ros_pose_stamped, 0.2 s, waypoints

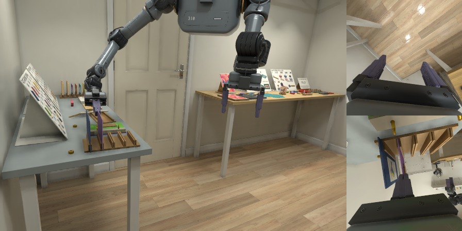R 491 -365 123, 68 60 -43, -67 74 -1, 1. L 565 234 227, 0 0 -100, 0 100 0, 94. Base. Camera 1318 238 397, -92 -28 -27, -31 95 6
right_pose: {position: {x: 0.4910, y: -0.3647, z: 0.1231}, orientation: {x: -0.306, y: 0.788, z: 0.186, w: 0.501}}
right_gripper: {position: 0.0010}
left_pose: {position: {x: 0.5651, y: 0.2341, z: 0.2270}, orientation: {x: 0.000, y: -1.000, z: 0.000, w: 0.000}}
left_gripper: {position: 0.0940}
base: {forward: 0.0000, left: 0.0000, turn_left: 0.000}

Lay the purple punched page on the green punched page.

right_pose: {position: {x: 0.4903, y: -0.3639, z: 0.1331}, orientation: {x: -0.306, y: 0.787, z: 0.187, w: 0.501}}
right_gripper: {position: 0.0000}
left_pose: {position: {x: 0.5650, y: 0.2341, z: 0.2269}, orientation: {x: 0.000, y: -1.000, z: 0.000, w: 0.000}}
base: {forward: 0.0000, left: 0.0001, turn_left: 0.000}
